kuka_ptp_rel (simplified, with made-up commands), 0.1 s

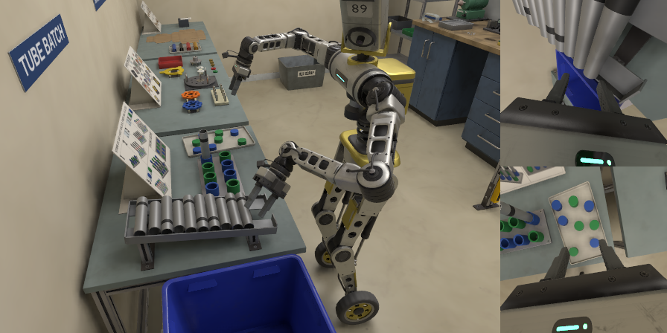R joints 97 77 -90 110 81 -74 31, 473 -362 1067, 42 3 -91, 7 -100 0, 56. L joints 45 59 -67 120 11 -90 -16, 476 334 948, 64 46 -62, -68 -5 -74, 53. Torso joints 465. Base. Camera 576 1165 1665, -9 -83 -55, -99 13 -4

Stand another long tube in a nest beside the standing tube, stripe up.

R: PTP_REL {A1 -0.14, A2 0.02, A3 -0.09, A4 0.03, A5 -0.12, A6 0.19, A7 0.04}
L: PTP_REL {A1 1.00, A2 -3.92, A3 -2.34, A4 -0.41, A5 -1.29, A6 -3.30, A7 1.44}
SET_torso({t1 1.3})
